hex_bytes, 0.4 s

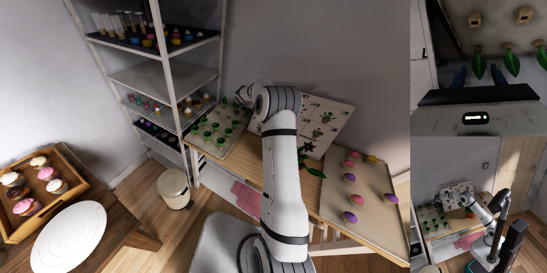R 279 548 770, 36 77 53, -83 0 56, 56. Base. Camera 641, 0 74 68, 100 0 0

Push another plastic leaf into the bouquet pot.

7FF80B98E7F67EF809DB8800800800
